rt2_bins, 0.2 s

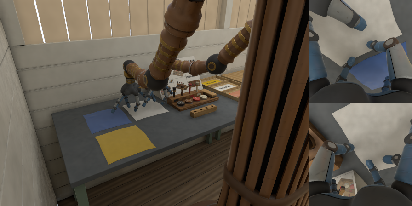R 756 -53 37, 0 0 -100, 96 27 0, 56, tips 0 -38 179, 146 0 158, 0 38 179, -146 0 157. L 765 154 36, 0 0 -100, -99 -16 0, 56, tips 0 38 179, 145 0 159, 0 -38 179, -146 0 157. Base. Camera -375 646 640, 78 -46 -42, -51 -86 -1

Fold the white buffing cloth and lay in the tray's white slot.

0 128 130 123 128 128 128 182 128 128 128 128 128 128 128 128 128 128 128 128 128 130 124 128 128 128 182 128 128 128 128 128 128 128 128 128 128 128 128 128 128 128
